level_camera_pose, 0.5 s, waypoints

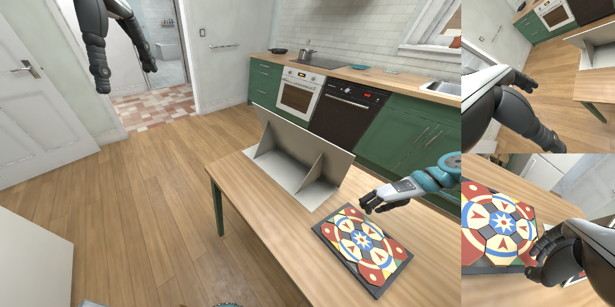R 474 478 256, 1 100 0, -99 1 12, 17, tips 15 32 123, 24 64 125, 7 64 124. L -170 72 284, 0 100 0, -19 0 -98, 96, tips 15 12 123, 21 -106 124, 4 -106 125. Base. Camera 541, 0 67 75, 100 0 0
R618619314501600500401501512017t500500500i500500500m500500500 L458518321500600500481500402096t500500500i500500500m500500500 B500500500

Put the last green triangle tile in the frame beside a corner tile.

R630619319500600500451500587020t500497501i500500501m500500501
